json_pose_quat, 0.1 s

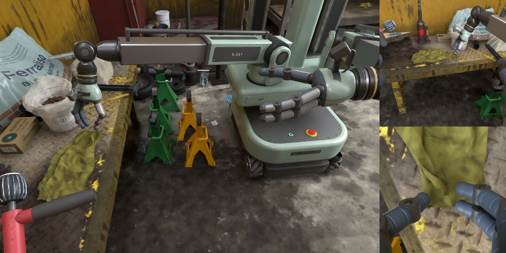R 303 -869 505, 34 -17 -93, -34 -94 5, 28, tips 0 -23 145, 12 22 146, -12 22 146. L 540 -370 759, -27 -95 -18, -96 28 0, 126, tips 0 75 145, 12 -74 147, -12 -74 147. Camera 916 -546 1024, -73 3 -68, 8 100 -4
{"right": {"position": [0.303, -0.869, 0.505], "rotation": [0.055, 0.967, -0.165, 0.184], "gripper": 0.028, "thumb": [0.000, -0.023, 0.145], "index": [0.012, 0.022, 0.146], "middle": [-0.012, 0.022, 0.146]}, "left": {"position": [0.540, -0.370, 0.759], "rotation": [0.513, 0.461, -0.613, 0.386], "gripper": 0.126, "thumb": [0.000, 0.075, 0.145], "index": [0.012, -0.074, 0.147], "middle": [-0.012, -0.074, 0.147]}}

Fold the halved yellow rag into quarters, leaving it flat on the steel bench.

{"right": {"position": [0.303, -0.869, 0.497], "rotation": [0.055, 0.967, -0.166, 0.184]}, "left": {"position": [0.541, -0.371, 0.759]}}
